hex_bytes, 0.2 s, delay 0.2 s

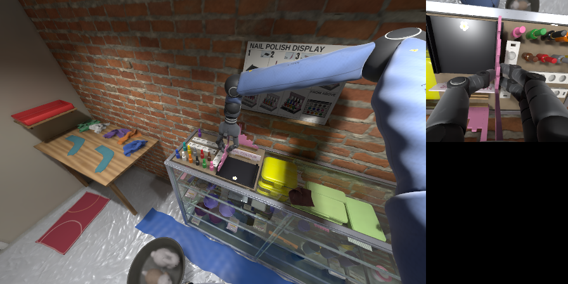R 75 557 593, -6 100 -4, -91 -4 41, 1, tips 0 -12 175, 15 11 178, -15 11 178. Base. Head 0 40. Camera 1771, 0 65 76, 100 0 0

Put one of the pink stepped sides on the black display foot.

7FB7FB82E800800800FFF800800800800800800800800800800800800800800
